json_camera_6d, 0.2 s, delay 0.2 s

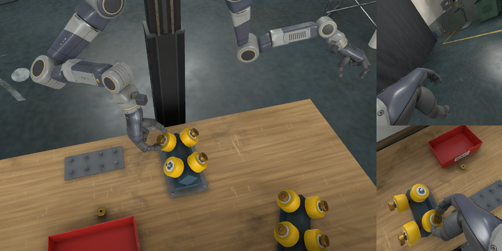R -92 41 944, 69 32 65, -43 90 0, 38, tips 15 20 125, 24 73 125, 6 72 125, -10 41 63, -22 40 57. L 667 -208 1213, 21 73 65, -94 -5 35, 62, tips 15 -8 124, 24 -85 125, 6 -85 125, -10 -40 67, -21 -39 59. Base. Camera 870, 0 -65 -76
{"right": {"position": [-0.092, 0.041, 0.944], "rotation": [0.589, 0.278, -0.759, -0.426, 0.905, 0.001], "gripper": 0.038, "thumb": [0.015, 0.020, 0.125], "index": [0.024, 0.073, 0.125], "middle": [0.006, 0.072, 0.125], "ring": [-0.010, 0.041, 0.063], "little": [-0.022, 0.040, 0.057]}, "left": {"position": [0.667, -0.208, 1.213], "rotation": [-0.286, 0.678, -0.677, -0.936, -0.046, 0.349], "gripper": 0.062, "thumb": [0.015, -0.008, 0.124], "index": [0.024, -0.085, 0.125], "middle": [0.006, -0.085, 0.125], "ring": [-0.010, -0.040, 0.067], "little": [-0.021, -0.039, 0.059]}, "base": [0.000, 0.000, 0.000]}

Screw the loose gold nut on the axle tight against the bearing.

{"right": {"position": [-0.092, 0.041, 0.944], "rotation": [0.720, -0.173, -0.672, -0.101, 0.932, -0.349], "gripper": 0.038, "thumb": [0.016, 0.020, 0.125], "index": [0.024, 0.074, 0.125], "middle": [0.006, 0.074, 0.125], "ring": [-0.010, 0.040, 0.066], "little": [-0.022, 0.040, 0.058]}, "left": {"position": [0.667, -0.208, 1.213], "rotation": [-0.286, 0.677, -0.678, -0.936, -0.046, 0.349], "gripper": 0.062, "thumb": [0.015, -0.009, 0.124], "index": [0.024, -0.084, 0.125], "middle": [0.006, -0.085, 0.125], "ring": [-0.010, -0.040, 0.066], "little": [-0.021, -0.039, 0.059]}, "base": [0.000, 0.000, 0.000]}
